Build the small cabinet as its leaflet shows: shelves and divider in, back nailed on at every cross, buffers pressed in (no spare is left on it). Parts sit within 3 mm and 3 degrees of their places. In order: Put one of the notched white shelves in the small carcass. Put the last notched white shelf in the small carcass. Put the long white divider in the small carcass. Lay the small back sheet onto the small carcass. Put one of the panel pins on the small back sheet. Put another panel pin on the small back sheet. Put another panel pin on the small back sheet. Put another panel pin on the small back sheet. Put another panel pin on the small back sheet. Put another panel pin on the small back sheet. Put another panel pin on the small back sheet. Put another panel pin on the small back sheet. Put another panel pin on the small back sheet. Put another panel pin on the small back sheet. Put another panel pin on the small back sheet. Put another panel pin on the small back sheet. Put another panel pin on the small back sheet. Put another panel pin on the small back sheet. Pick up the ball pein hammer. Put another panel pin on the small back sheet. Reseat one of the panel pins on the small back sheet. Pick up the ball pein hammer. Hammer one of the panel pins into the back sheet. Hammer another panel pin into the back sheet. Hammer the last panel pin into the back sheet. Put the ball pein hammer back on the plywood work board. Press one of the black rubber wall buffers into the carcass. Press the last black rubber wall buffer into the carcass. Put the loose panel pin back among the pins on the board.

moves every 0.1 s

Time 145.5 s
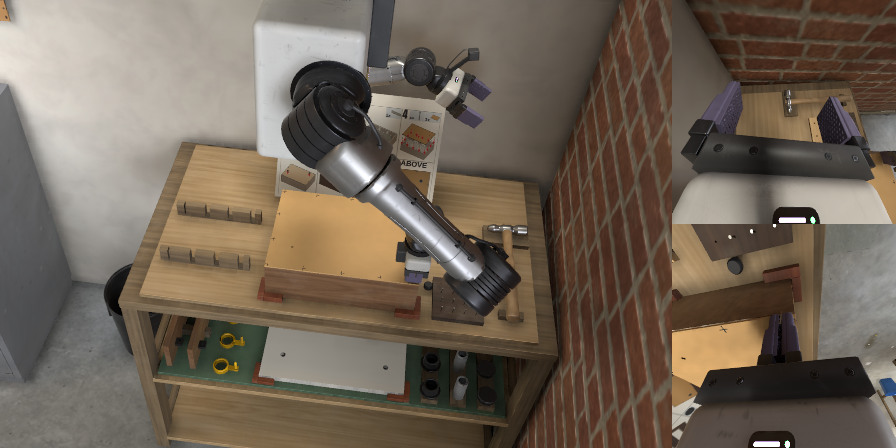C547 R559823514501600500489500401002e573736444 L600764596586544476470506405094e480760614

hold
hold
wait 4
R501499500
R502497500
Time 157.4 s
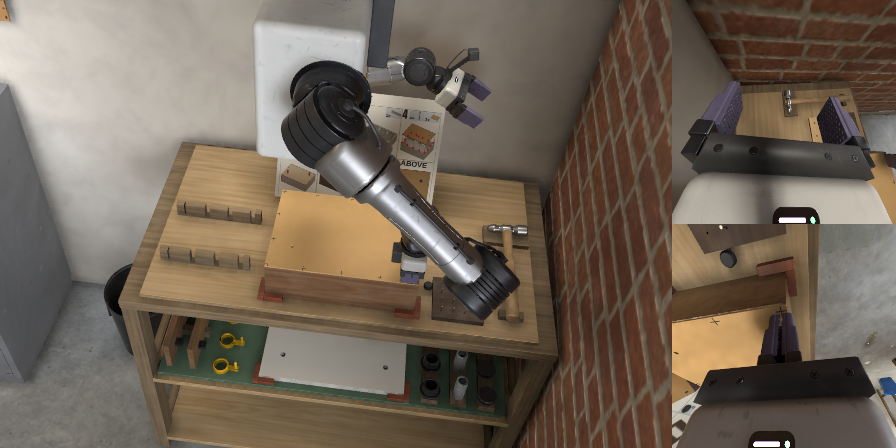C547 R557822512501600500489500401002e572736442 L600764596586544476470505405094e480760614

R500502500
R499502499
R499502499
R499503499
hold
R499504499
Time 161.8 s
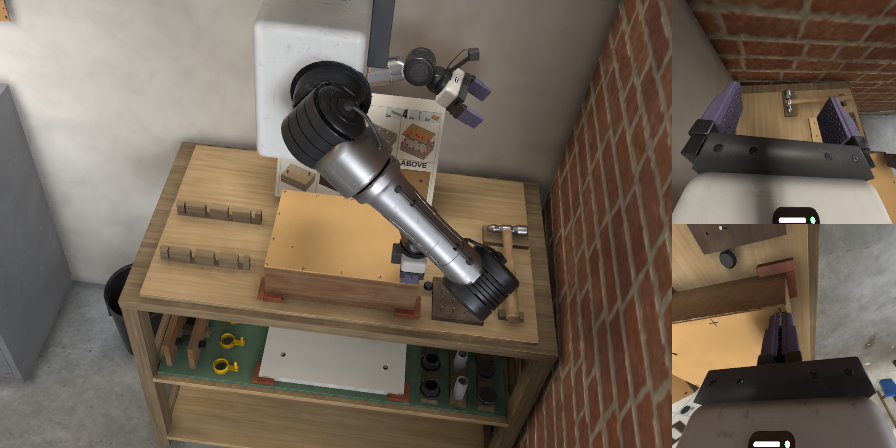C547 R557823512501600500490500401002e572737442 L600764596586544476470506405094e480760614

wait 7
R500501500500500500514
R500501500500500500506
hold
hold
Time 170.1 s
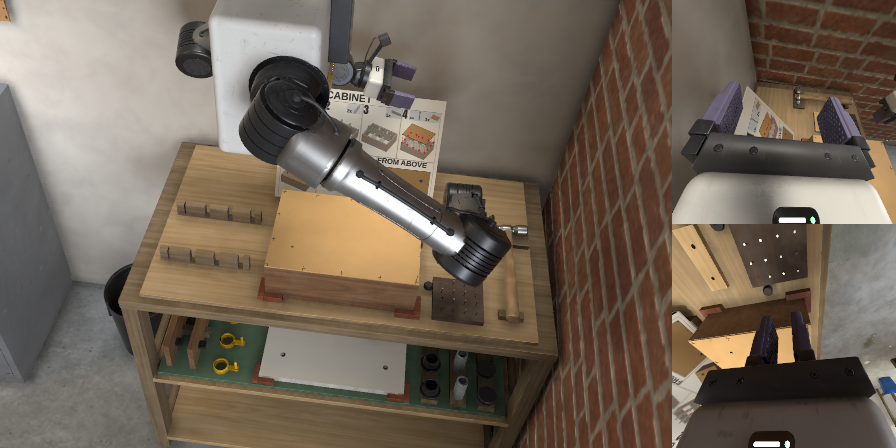C547 R577809518501600500489500401020e566722449 L558758606597522492491508401094e432739608

R499500498 B500500503
R500500497 B500500504
R500500497500501500500 B500500504
R499500497 B500500504
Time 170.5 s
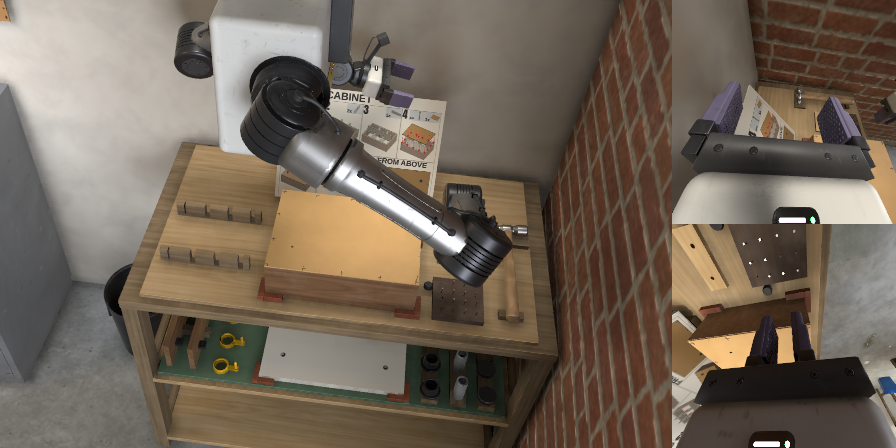C547 R577809518501600500489500401020e567722448 L557758607597522493492508401094e431739608

R500499497500501500500 B500500505
R499500496500501500500 B500500506
R499500496500502500500 B500500507
R499500495 B500500507
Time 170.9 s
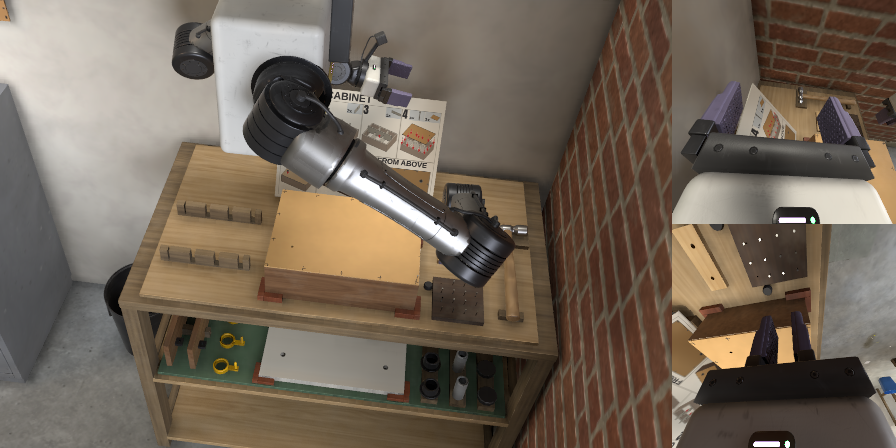C547 R577809518501600500489500401020e568722448 L556758608597522495493508401094e430739607

R500500495500502500500 B500500508
R500500494 B500500509
R499500494500502500500 B500500509
R499500493500502500500e500496495 B500500510
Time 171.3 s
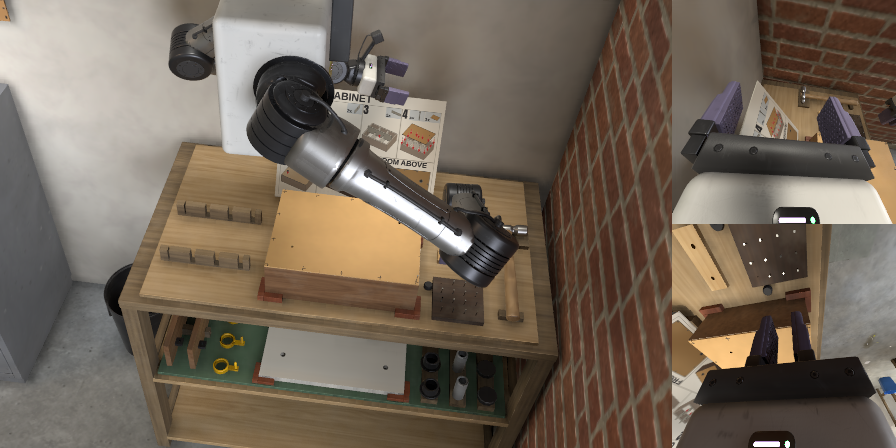C547 R577809518501600500489500401020e569722448 L554758610598522497495508400094e428739606

R499500493500502500500 B500500510
R499500493500502500500 B500500511
R499500492500502500500 B500500512
R499500492500503500500 B500500513
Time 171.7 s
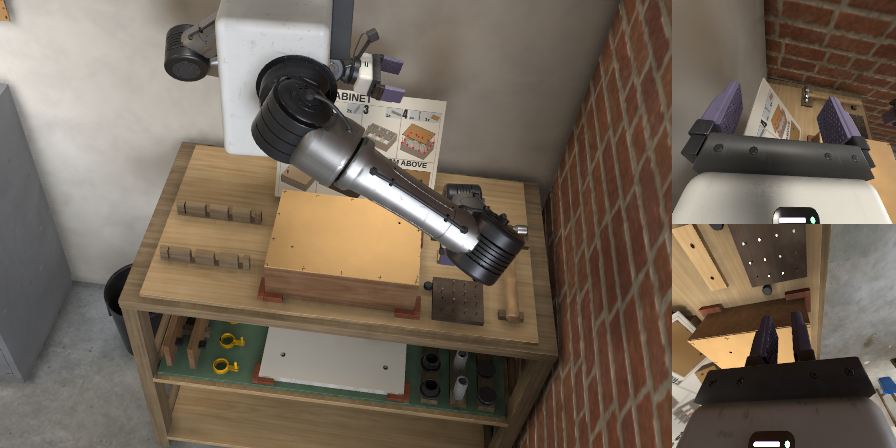C547 R577809518501600500489500401020e572721448 L551758613598522501499508400094e425739604

R499500492500503500500 B500500513
R499500492500503500500 B500500513
R499500490500502500500 B500500514
R499500490500503500500 B500500515
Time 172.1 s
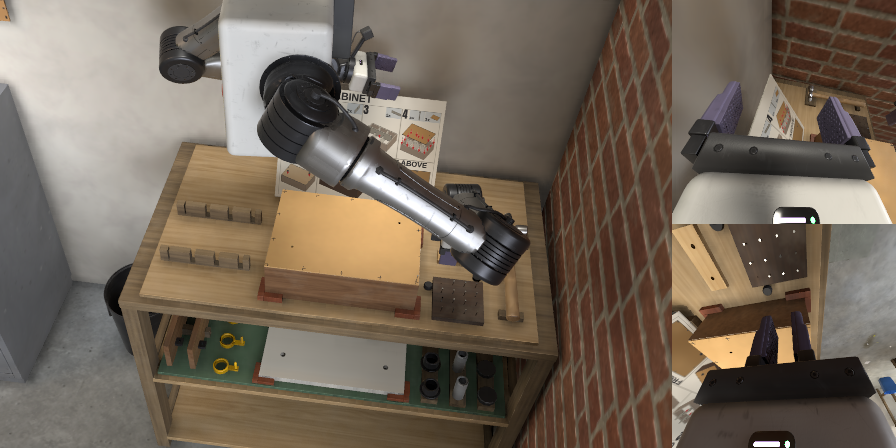C547 R577809518501600500489500401020e574721448 L548758615597522505503508400094e423739602

R499500490500503500500 B500500515
R499500490500503500500 B500500516
R498500489500503500500 B500500516
R498500489500503500500 B500500517
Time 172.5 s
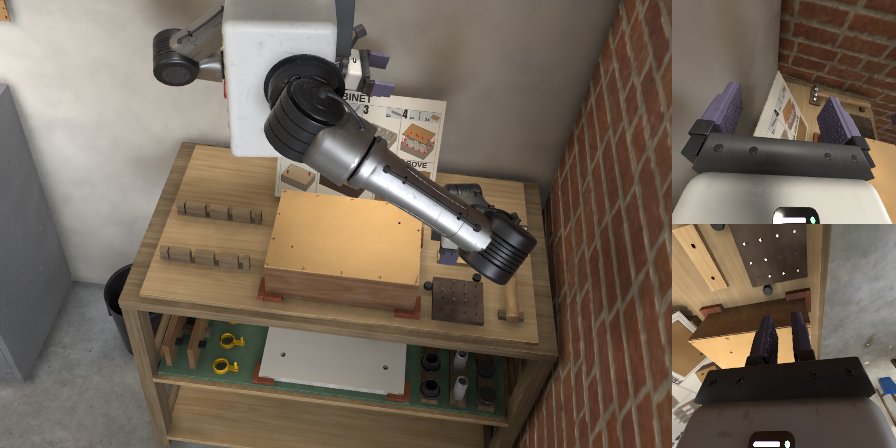C547 R577809518501600500489500401020e576720448 L544758618597522509507508401094e419739599

R498500488500504500500 B500500517
R499500488500504500500 B500500518
R499500488500504500500 B500500519
R499500488500503500500 B500500519
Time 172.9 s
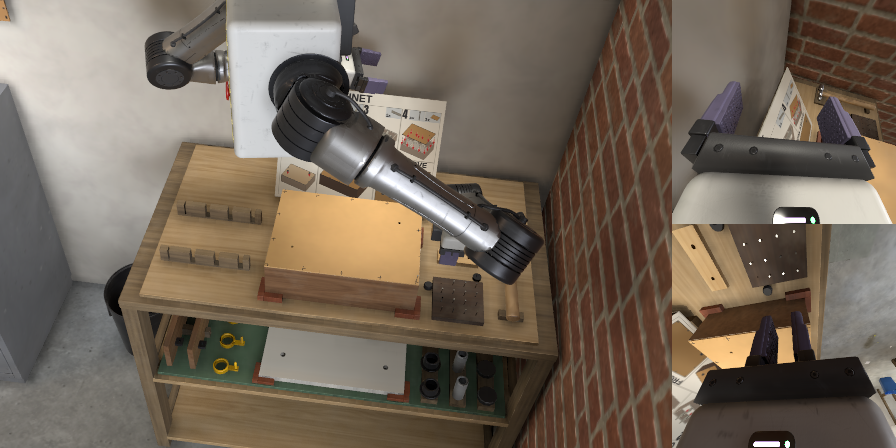C547 R577809518501600500489500401020e579720449 L540758621597522513512508401094e416739596

R498500488500504500500 B500500519
R498500487500504500500 B500500520
R498500486500504500500 B500500521
R498500486500504500500 B500500521
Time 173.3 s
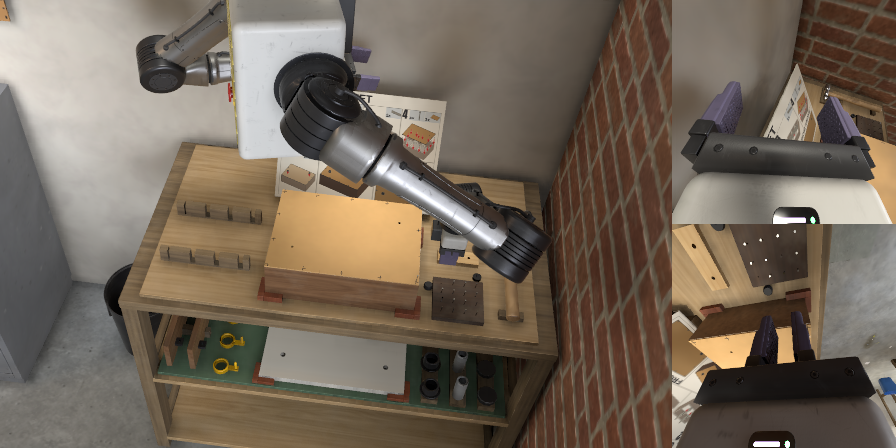C547 R578809518501600500489500401020e583720449 L534758624596522519518508402094e412739592

R498500486500504501500 B500500521
R498500486500504501500 B500500521
R498500486500504500500 B500500522
R498501485500505500500 B500500522
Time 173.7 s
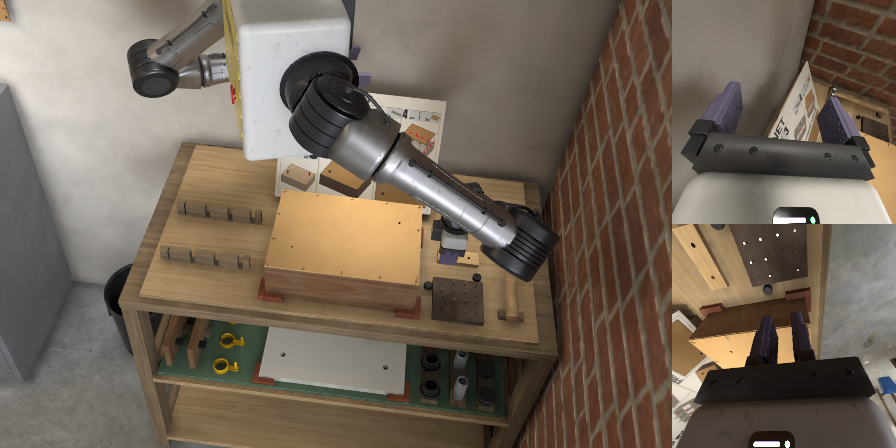C547 R577809518501600500489500401020e586719449 L528758627594522525524508403094e409739588

R498501485500505500500 B500500523
R498500485500505500500 B500500523
R498499485500505500500 B500500524
R498500484500504500500 B500500524
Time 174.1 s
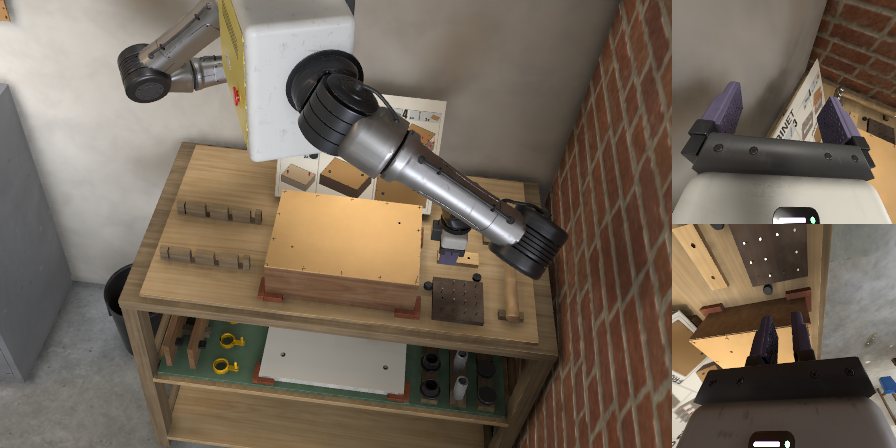C547 R577809518501600500489500401020e590719450 L521758630592522532531508405094e405739583

R498500484500504500500 B500500524
R498500484499505500500 B500500524
R498500484500505500500e498496487 B500500525
R498500483500505500500 B500500525
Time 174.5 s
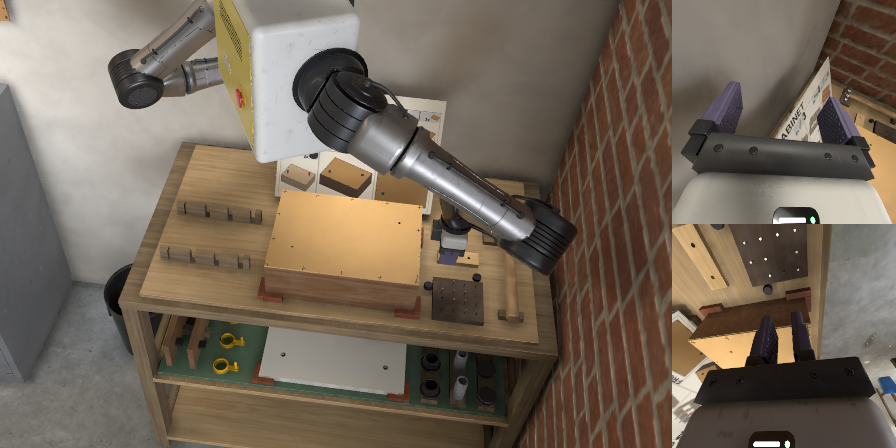C547 R577809518501600500490500401020e594718452 L514758632590522538537508407094e402739577

R498500483500505500500 B500500525
R498500483500505500500 B500500525
R498500484500505500500 B500500526
R498500483500505500500 B500500526
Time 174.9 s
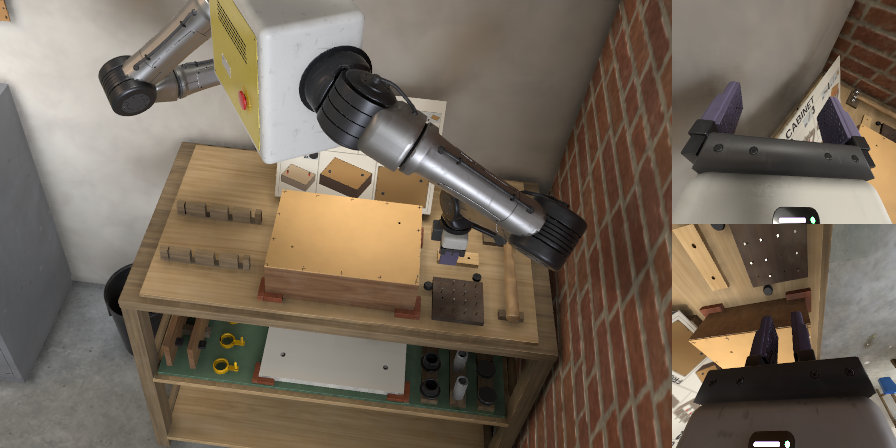C547 R578809518501600500490500401020e598717454 L507758634587522544544508410094e398739571

R497500483500505500500 B500500526
R497501482500506500500 B500500527
R498500482500506500500 B500500527
R498500483500505500500 B500500527
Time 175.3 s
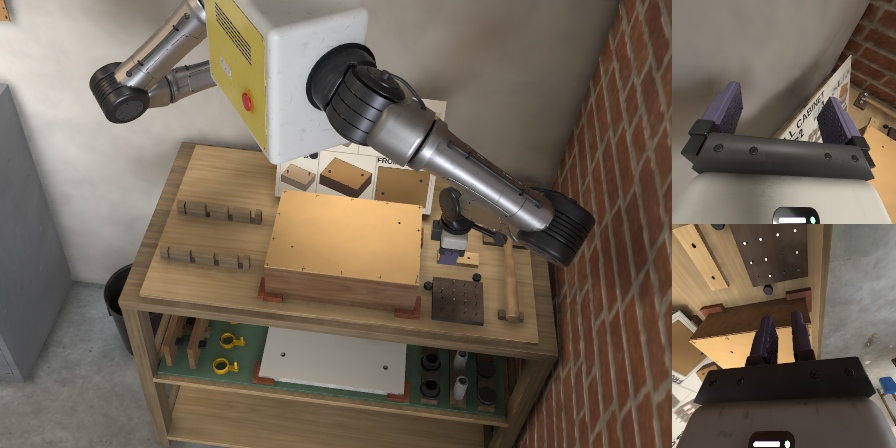C547 R577809518501600500489500401020e601716455 L499758636583522551550508414094e395739564

R498500482500505500500 B500500527
R497500482500505500500 B500500527
R497500482500505500500 B500500527
R498500483500506500500 B500500527
